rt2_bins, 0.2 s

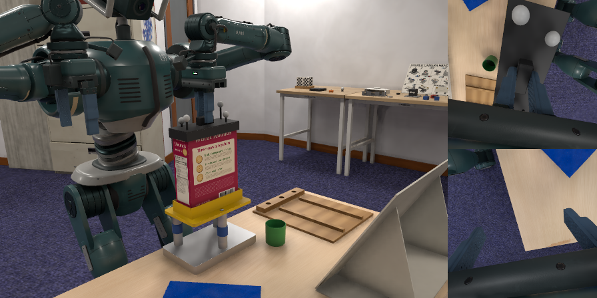R 309 -300 1118, 0 0 -100, 100 -6 0, 110. L 348 -1 1090, 0 0 -100, -100 6 0, 17. Base. Camera 992 -625 1249, -66 70 -26, 73 68 -3

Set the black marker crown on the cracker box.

0 128 128 128 128 128 128 0 128 128 127 128 128 128 157 128 128 128
